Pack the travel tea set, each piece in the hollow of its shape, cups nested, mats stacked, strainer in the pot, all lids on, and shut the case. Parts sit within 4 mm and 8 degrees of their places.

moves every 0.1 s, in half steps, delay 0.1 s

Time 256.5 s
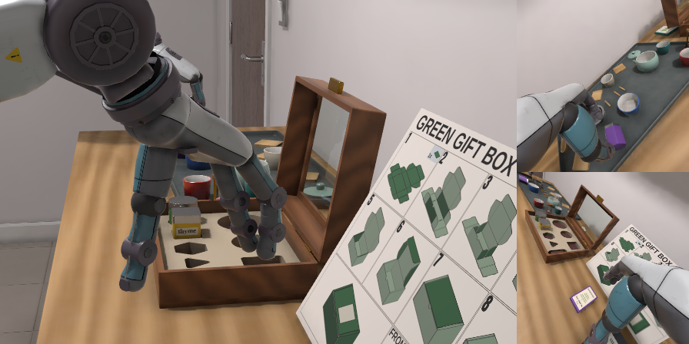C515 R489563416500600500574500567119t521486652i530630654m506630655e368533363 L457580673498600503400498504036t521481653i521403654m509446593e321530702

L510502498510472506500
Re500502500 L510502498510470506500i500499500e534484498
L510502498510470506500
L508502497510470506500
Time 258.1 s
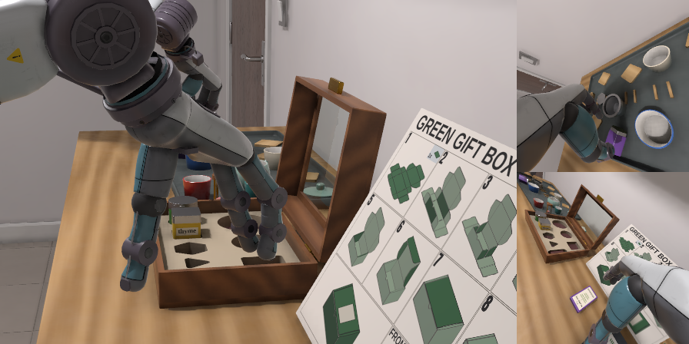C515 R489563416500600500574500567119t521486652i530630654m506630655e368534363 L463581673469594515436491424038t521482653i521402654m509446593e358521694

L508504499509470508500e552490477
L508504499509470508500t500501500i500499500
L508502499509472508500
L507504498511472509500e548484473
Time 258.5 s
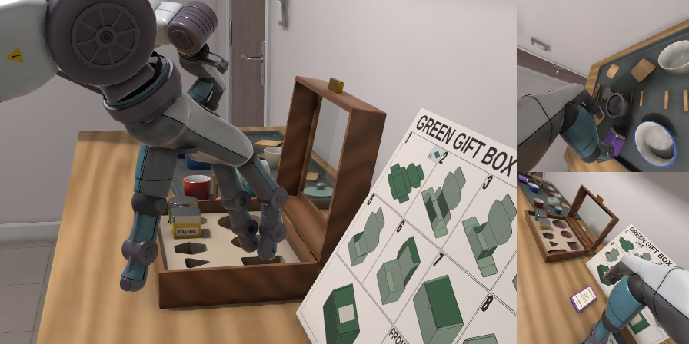C515 R489563416500600500574501567119t521486652i530630654m506630655e368533363 L465582672460591513455493411039t521483653i521401654m509446593e368519690

L510502498511472509500e549472469
L511502499510472506500i500499500e549466466
L508504499509476505500e541468469
L504504501507480504500e531472474
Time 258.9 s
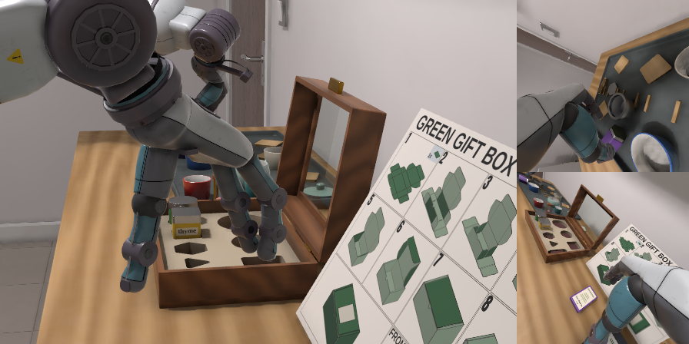C515 R489563416500600500574500567119t521486652i530630654m506630655e368534363 L466582672453588510476498403040t521483653i521401654m509446593e379515683

L502510501505488504500e523480480
L502514501
L502510501e504494495
hold
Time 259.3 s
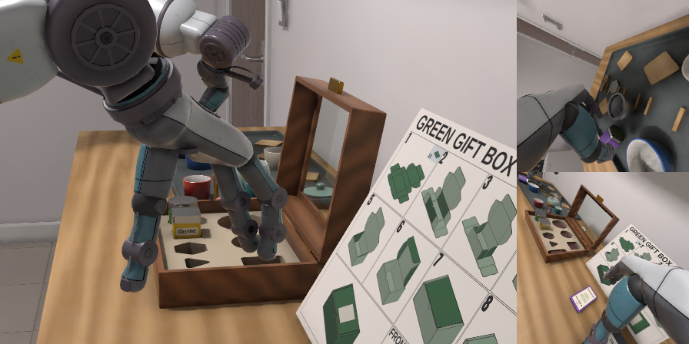C515 R489563416500600500574500567119t521486652i530630654m506630655e368534363 L467584672450586509483500401040t521483653i521400654m509446593e384511679

hold
hold
hold
L498502499
L496506499
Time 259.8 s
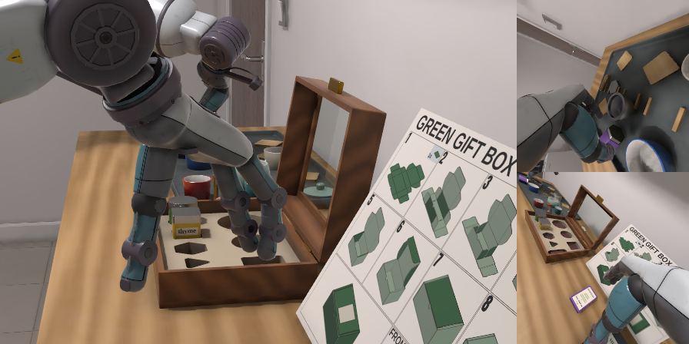C515 R489563416500600500574500567119t521486652i530630654m506630655e368534363 L467585672451586509483500402040t521483653i521400654m509446593e384510679

L494508500
L496508502
L496510502
L494510500
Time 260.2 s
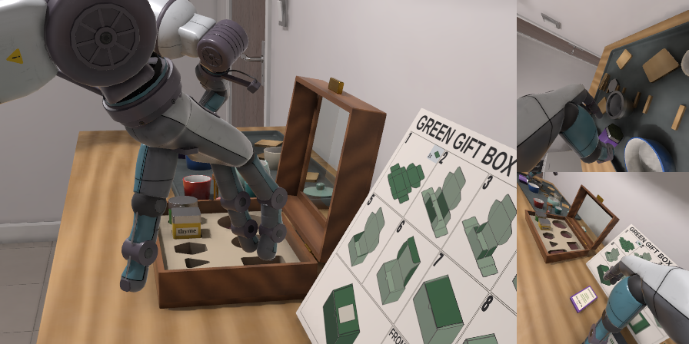C515 R489563416500600500574500567119t521486652i530630654m506630655e368534363 L466586672451586509483500402040t521483653i521400654m509446593e383511679

L493510502
L493510502
L494512500
L494512500
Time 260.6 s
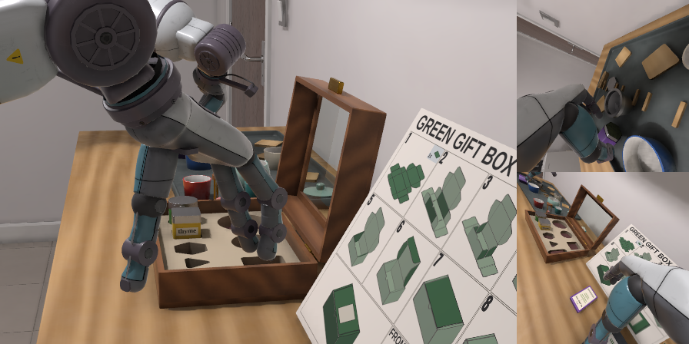C515 R489563416500600500574500567119t521486652i530630654m506630655e368534363 L464588673451586509483500402040t521483653i521400654m509446593e382512680

L494510500
L494510500
L494510500
L494510500
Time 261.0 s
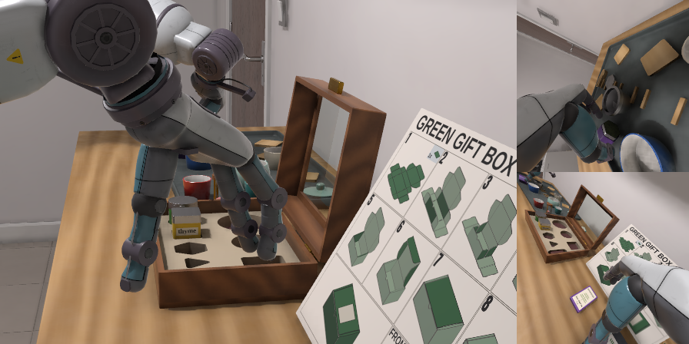C515 R489563416500600500574500567119t521486652i530630654m506630655e368534363 L463591673451586509483500402040t521483653i521400654m509446593e382513681

L496510502
L496510502
L493510502498500499500
L493510502
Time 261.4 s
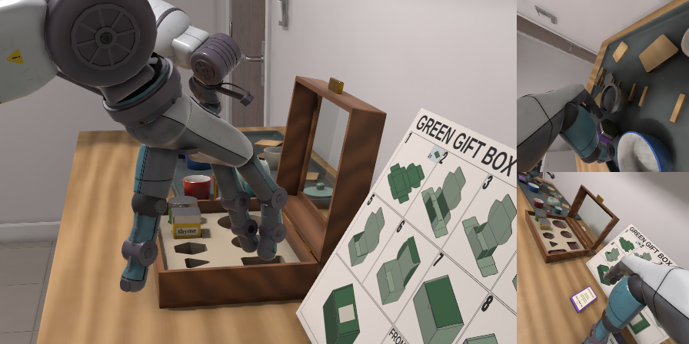C515 R489563416500600500574500567119t521486652i530630654m506630655e368534363 L462593673451587509483500402040t521483653i521400654m509446593e381514681

L494508500
L496508499
L497508500e501496498
L497506500
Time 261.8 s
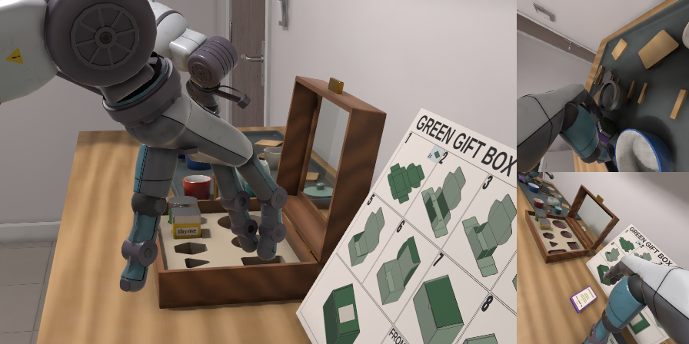C515 R489563416500600500574500567119t521486652i530630654m506630655e368534363 L461595673451587509483500402040t521483653i521400654m509446593e380515682

hold
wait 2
Lt500496500i500504500
Lt500495500i500505500
Li500505500
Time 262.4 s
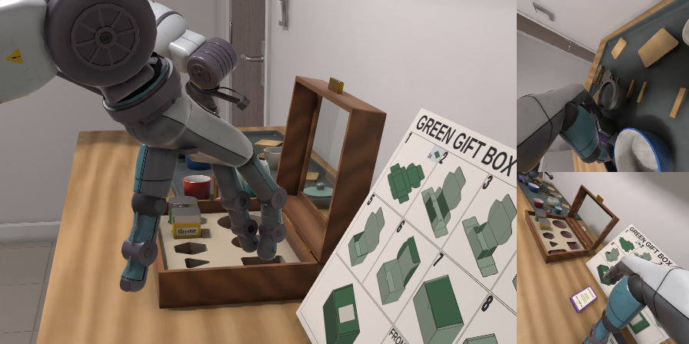C515 R489563416500600500574500567119t521486652i530630654m506630655e368534363 L461595673451587509483500402039t521483653i521401654m509446593e380514682

Lt500496500i500505500
Lt500496500i500505500
Lt500496500i500505500
Lt500501500i500501500
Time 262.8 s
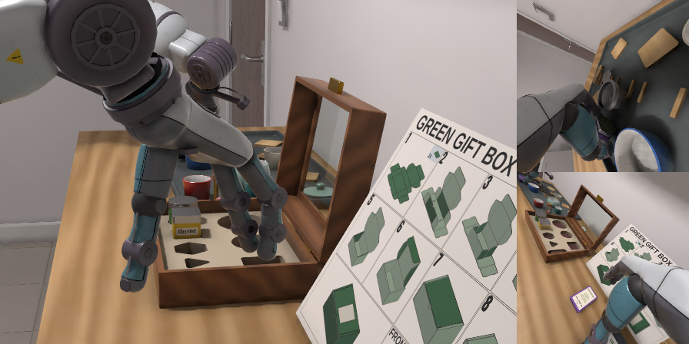C515 R489563416500600500574500567119t521486652i530630654m506630655e368534363 L461595673451587509483500402030t521477653i522408655m509446593e380514682

Lt501497499i501503499m500500499
Lt501493499i501506499m500500496
Lt501490499i501508499
Lm500500496
Li501509499m500500496
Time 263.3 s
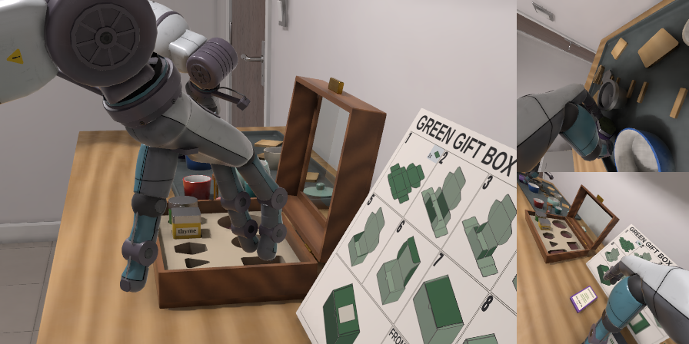C515 R489563416500600500574500567119t521486652i530630654m506630655e368534363 L461595673451587509483500402028t521476653i522409654m509446590e380514682

Lt500491499i501510499m500500496
Lm500500496
Lm500500496
hold
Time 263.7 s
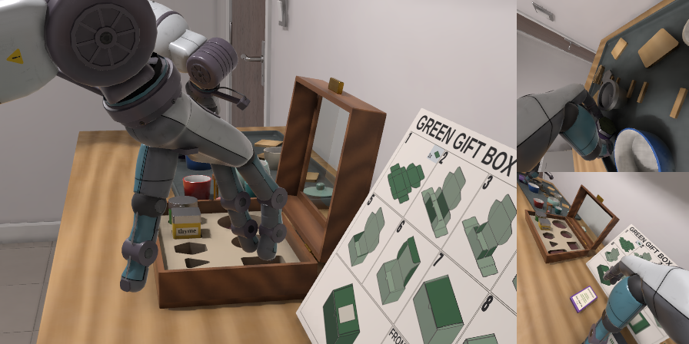C515 R489563416500600500574500567119t521486652i530630654m506630655e368534363 L461595673451587509483500402028t521476653i522409655m509445584e380514682

Lm500500496
L499498502500500497500
L497492500498500493500
L494484500496502486500m500499498
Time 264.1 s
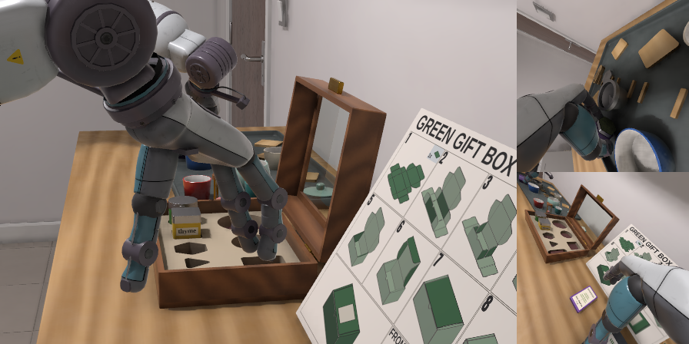C515 R489563416500600500574500567119t521486652i530630654m506630655e368534363 L461595673452588508483500402028t521476653i522409655m509445580e380514682

L493480502496502480500
L490484505493502475500
L492488503493502472500
L492490503491504471500
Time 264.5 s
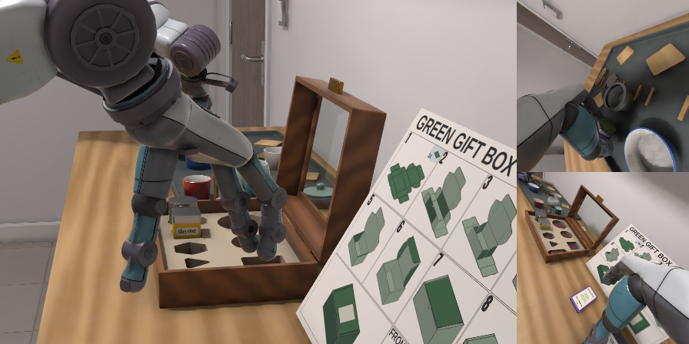C515 R489563416500600500574500567119t521486652i530630654m506630655e368534363 L460592673467594505481499402029t521476653i522410655m509444578e371514687

L493492502490504469500
L490494502491502468500e434510527
L492494501492502469500
L492494501491504471500
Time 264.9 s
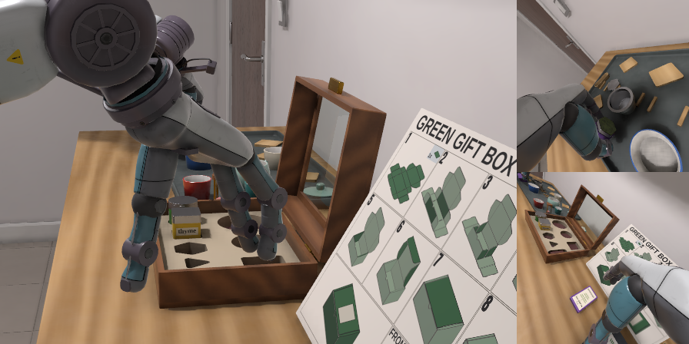C515 R489563416500600500574500567119t521486652i530630654m506630655e368534363 L459590674489599500478498402029t521476653i522410655m509444578e357516694

L492492503490504469500
L492494503491504468500
L492494503491502468500
L493496502491502471500
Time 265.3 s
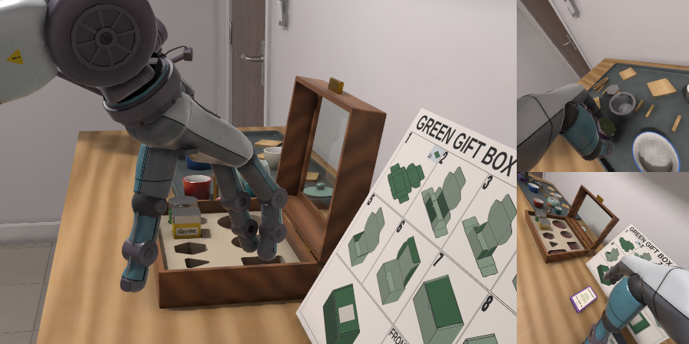C515 R489563416500600500574500567119t521486652i530630654m506630655e368534363 L459589674512599493474497403029t521476653i522410655m509444578e342521699

L493498502491504471500
L492502503491504468500
L490504505491504468500
L492504503491504468500
